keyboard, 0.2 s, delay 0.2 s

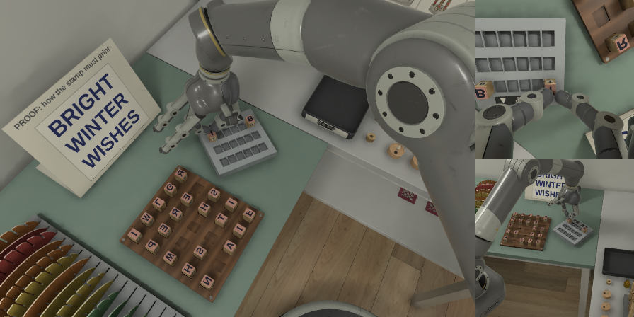R -34 681 468, -7 100 -3, -92 -7 -38, 1, tips 0 -14 175, 30 118 163, 0 10 176, -30 116 164. Camera 749, 4 87 49, 100 -5 0

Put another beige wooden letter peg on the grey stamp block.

> a22 s36 e18 z24 ring 0 1 -1
